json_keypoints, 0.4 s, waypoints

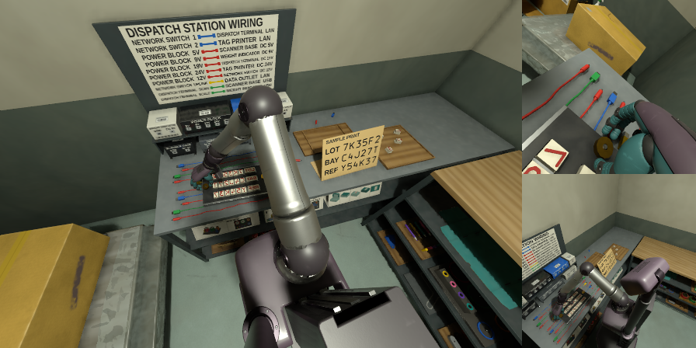R 504 250 43, 0 -1 -100, 0 100 -1, 34, tips 15 22 124, 23 71 125, 6 72 125, -10 40 66, -21 39 60. Base. Camera 11 132 771, 53 -18 -83, -32 -95 0
{"arm": {"points": [503.5, 250.9, 163.0, 503.8, 223.2, 43.2, 503.7, 277.3, 42.9], "thumb": [15.1, 22.1, 124.1], "index": [23.3, 70.9, 124.9], "middle": [6.1, 71.6, 124.7], "ring": [-9.7, 40.0, 65.8], "little": [-21.4, 39.0, 59.5]}, "base": [0.0, 0.0, 0.000]}

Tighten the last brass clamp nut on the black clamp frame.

{"arm": {"points": [503.6, 250.7, 162.5, 504.1, 225.3, 42.7, 503.2, 274.8, 42.4], "thumb": [15.3, 24.8, 124.1], "index": [23.3, 65.9, 124.9], "middle": [6.1, 66.6, 124.7], "ring": [-9.8, 39.9, 65.8], "little": [-21.3, 39.0, 58.9]}, "base": [-0.1, -0.4, 0.000]}
